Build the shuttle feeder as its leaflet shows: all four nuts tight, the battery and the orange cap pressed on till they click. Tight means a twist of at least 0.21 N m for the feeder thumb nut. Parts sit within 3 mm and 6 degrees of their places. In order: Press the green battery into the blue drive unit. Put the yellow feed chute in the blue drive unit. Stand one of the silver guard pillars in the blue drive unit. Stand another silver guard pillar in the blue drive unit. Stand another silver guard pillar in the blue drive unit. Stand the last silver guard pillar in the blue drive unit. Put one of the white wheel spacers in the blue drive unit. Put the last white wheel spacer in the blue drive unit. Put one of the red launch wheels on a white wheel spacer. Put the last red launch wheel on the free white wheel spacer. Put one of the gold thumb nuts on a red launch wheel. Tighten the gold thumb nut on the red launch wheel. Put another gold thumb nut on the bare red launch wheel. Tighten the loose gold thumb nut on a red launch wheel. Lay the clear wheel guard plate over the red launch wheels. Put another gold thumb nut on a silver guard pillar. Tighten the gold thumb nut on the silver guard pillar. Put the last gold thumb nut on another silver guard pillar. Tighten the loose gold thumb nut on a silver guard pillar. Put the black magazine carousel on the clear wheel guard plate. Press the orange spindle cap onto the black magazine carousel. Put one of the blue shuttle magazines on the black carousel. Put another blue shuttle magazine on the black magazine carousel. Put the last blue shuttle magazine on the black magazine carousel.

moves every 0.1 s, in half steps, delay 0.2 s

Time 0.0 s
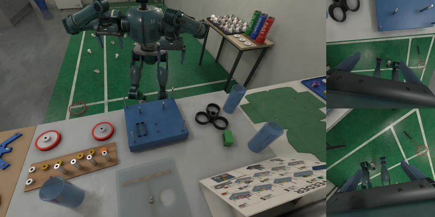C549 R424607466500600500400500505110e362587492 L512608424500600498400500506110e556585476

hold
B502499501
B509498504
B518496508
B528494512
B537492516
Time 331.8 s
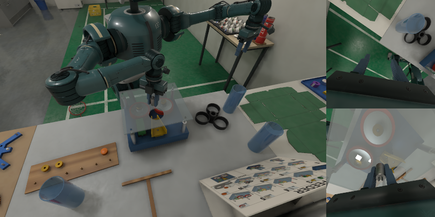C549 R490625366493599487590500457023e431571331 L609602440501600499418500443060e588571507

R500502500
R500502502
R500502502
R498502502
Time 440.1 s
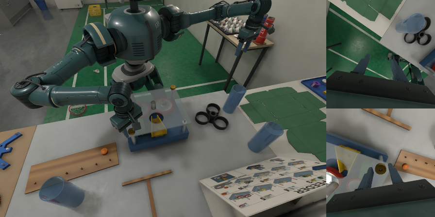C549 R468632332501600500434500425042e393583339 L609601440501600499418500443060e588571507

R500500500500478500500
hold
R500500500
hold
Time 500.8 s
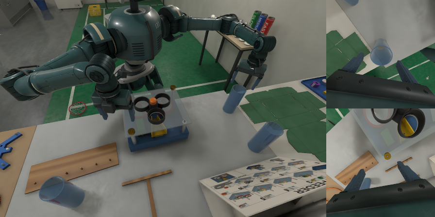C549 R459608329500600501600500494092e389576340 L606623397499600498414500552092e592575470

R433506423498492500500 L500502500
R431506421500490500500 L498506500
R433504419500490502500 L496512500
R435502418498492502500 L496516500
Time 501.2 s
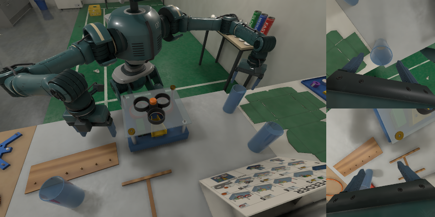C549 R445609313501600501600499500092e382577345 L606623397499600498414500552092e592575470

R433502421498492500500 L498520500
R431506423498492500500 L498524500
R433508423498492500500 L498534498
R441510426500492500500 L500542498
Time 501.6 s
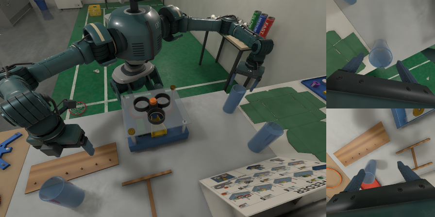C549 R430609296500600501600500506092e380577347 L605627397499600498414500552092e592577471

R452520440500494500500 L502548500
R460532456498496502500 L502550504
R469540467 L500550504
R477540475 L500546502
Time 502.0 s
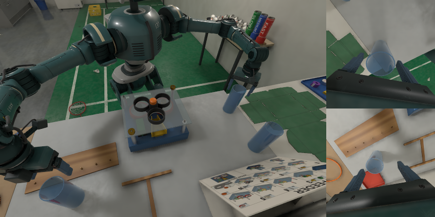C549 R418613282501600502599499511092e382578345 L605636397499600499414500552092e592580471

R483534483 L500534500
R490522488 L500522498
R496510494
hold
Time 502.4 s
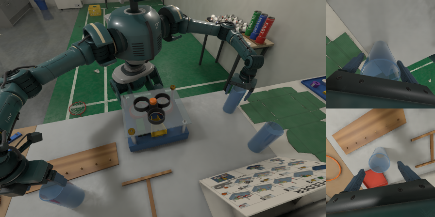C549 R414620278500600501599500511092e383579344 L605644397499600499414500552092e592584471

hold
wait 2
L500500500500500500493
hold
hold
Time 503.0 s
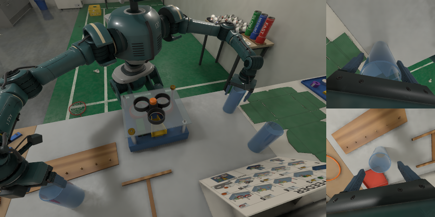C549 R413621277500600501599500511092e383579344 L605645397499600499414500552092e592585471

L500500500500500500493
hold
L500500500500500500493
hold
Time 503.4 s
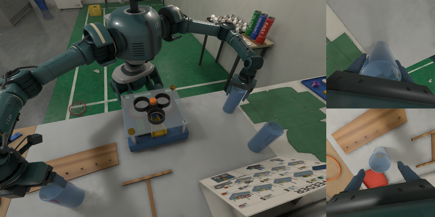C549 R413621277500600501599500511092e383579344 L605645397499600499414500552078e592585471

L500500500500500500493
hold
hold
L500500500500500500504
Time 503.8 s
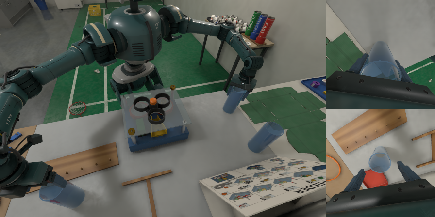C549 R413621277500600501599500511092e383579344 L605645397499600498414500552072e592585471

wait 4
L500490500
L500476500
L498458498
L496444500
L490434498e502468500
Re496494502 L482428499
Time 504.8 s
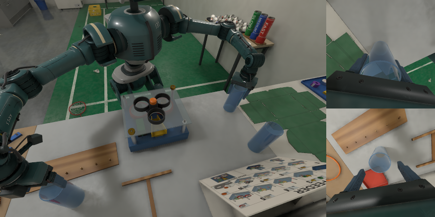C549 R413621277500600501599500511092e383579344 L605640397499600498414500552072e592583471

L470416499
L462406499
L458404494
L455406488
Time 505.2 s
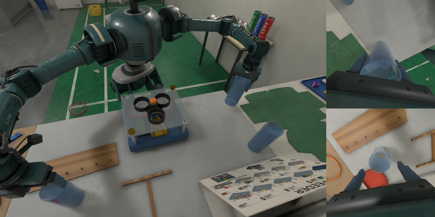C549 R413621277500600500599500511092e383578344 L601625397499600498414500551072e592577471

L445420484
L435436484e491466474
L423448483e489458476
L415458481e487456474
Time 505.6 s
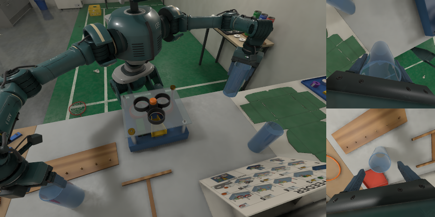C549 R413621277500600501599500511092e383578344 L593608395499600498414500552072e591569467

L407472484e485466471
L403482486e485478467
L399486484e482484461
L397484482e480482453
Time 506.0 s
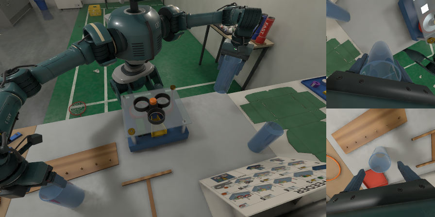C549 R413621277500600501599500511092e383578344 L577598391500600499414500552072e589561462

L397488482e476482449
L399490482e472480449
L399492482
L399488482
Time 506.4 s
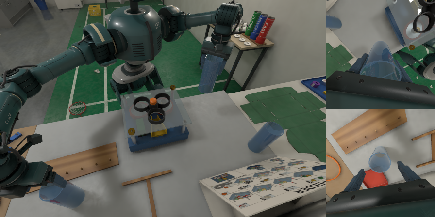C549 R413621277500600500599500511092e383578344 L553594387500600498414500552072e585557452

L399486482
L399484482
L403488484
L413494485e450478456
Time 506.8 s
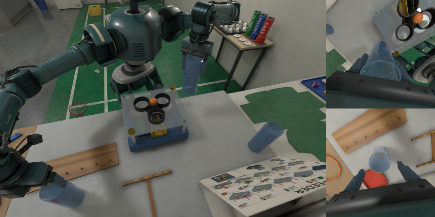C549 R413621277500600501599500511092e383579344 L531592383500600499414500552072e577553440

L423496485
L433498485
L443504486
L453510488
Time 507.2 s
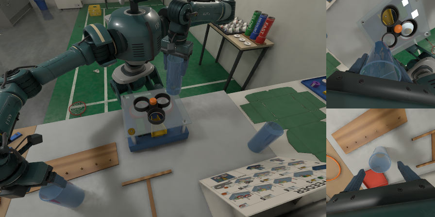C549 R413621277500600501599500511092e383579344 L515591380499600499414500552072e566549430

L472518491
L486524497
L496522500
L500516500
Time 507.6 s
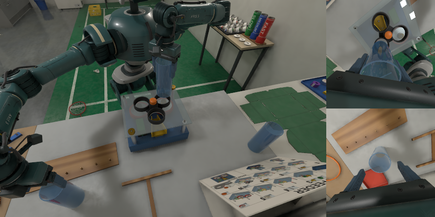C549 R413621277500600501599500511092e383579344 L503592378499600499414500552072e560549424

L500508500
hold
hold
L500500500
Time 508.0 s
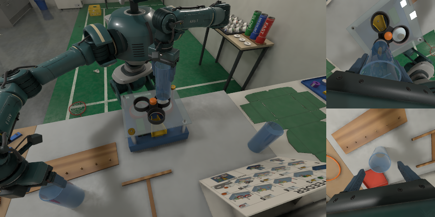C549 R413621277500600501599500511092e383579344 L502596377499600498414500552072e560551424

L498504498
L496508498
L494510498
L494508498
L494508498
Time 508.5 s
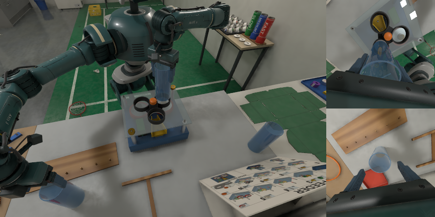C549 R413621277500600501599500511092e383579344 L502597377499600499414500552072e560552423

L498508498
L500508500
hold
L500502500
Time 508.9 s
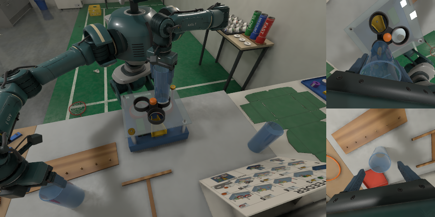C549 R413621277500600501599500511092e383579344 L501599377499600499414500552072e559552423

hold
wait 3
L502500500
L502504502
hold
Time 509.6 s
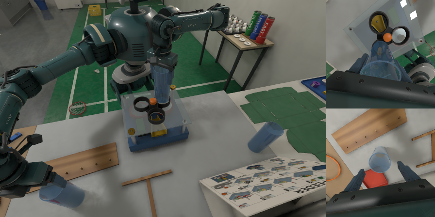C549 R413621277500600501599500511092e383579344 L501600377499600499414500552072e559553423

L500504500
L500504500
hold
hold
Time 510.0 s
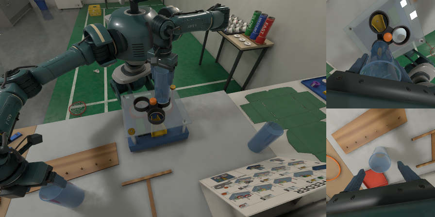C549 R413621277500600501599500511092e383579344 L501601377499600498414500552072e560553423

hold
L500500500
L500502498
L500504500
L502504500
L502504500
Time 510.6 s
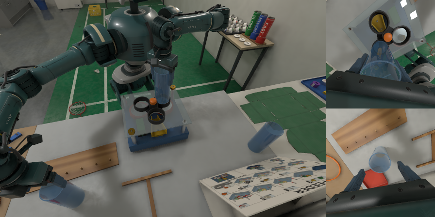C549 R413621277500600501599500511092e383579344 L501602377499600499414500552072e560554423

L500504500
L498504500
hold
L500502500
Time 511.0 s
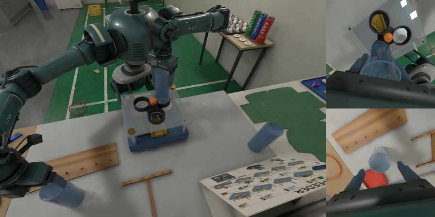C549 R413621277500600501599500511092e383579344 L501602377499600498414500552072e560554423

L500502500
hold
hold
L500502502
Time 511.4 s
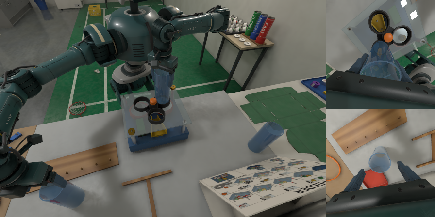C549 R413621277500600501599500511092e383579344 L501603377499600498414500552072e560555422

L500506502e502496502
L500510502
L498510500
L498512500
L500510500
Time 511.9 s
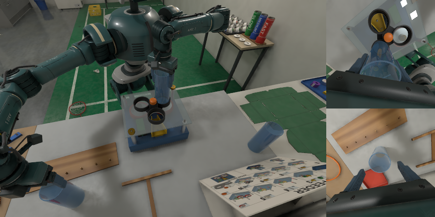C549 R413621277500600501599500511092e383578344 L501605377499600498414500552072e560554422

L500510500
L500508500
L500510500
L500512500
hold
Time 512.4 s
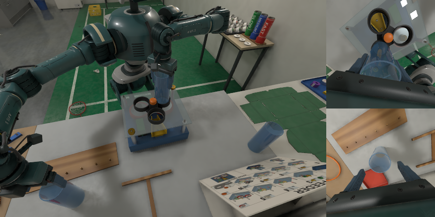C549 R413621277500600500599500511092e383578344 L501606377499600498414500552072e560555422

hold
L500508502500500500518
L500502502
L500498500
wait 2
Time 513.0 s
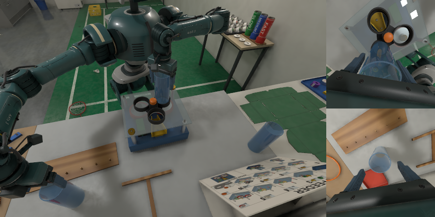C549 R413621277500600501599500511092e383579344 L501607377499600499414500552090e561556422

hold
L502492504
L506482512
L513470520
L519464529
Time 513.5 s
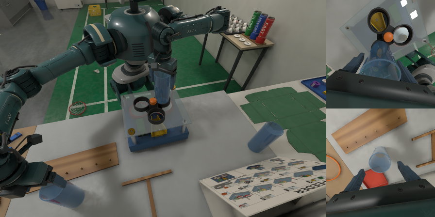C549 R413621277500600501599500511092e383578344 L501605378499600498414500552090e561555422

L526460539
L532460547
L542466552500502500500e540484548
L550476554502504500500e546490556
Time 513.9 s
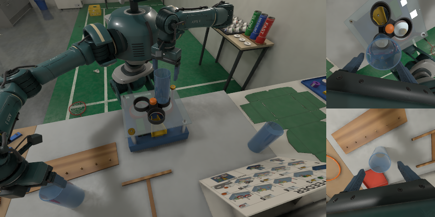C549 R413621277500600501599500511092e383578344 L506598385499600498414500552090e565552427

L568490553502510500500
L586502549500516500500
L596510540500518500500
L599514536502518500500
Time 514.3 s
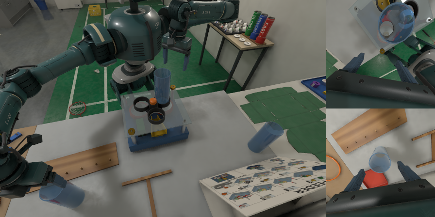C549 R413621277500600501599500511092e383578344 L518594396499600498417500556090e575551439

L599516536502518500500
L597516536500518498500e537530587
R500502502 L596514538500518498500e529522585
R500506504 L595508536502518498500e521508587
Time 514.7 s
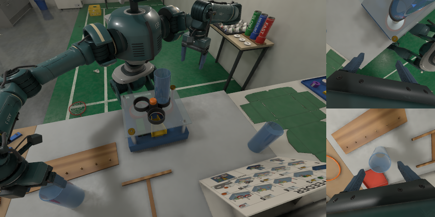C549 R413621277500600501599500511092e383578344 L539597404498600498425500566090e586559456

R500512504 L595508534500518500500e515508583
R498518504 L593512534500520500500e511518578
R498520504 L593514536500520500500
R498526504 L591514536502518498500
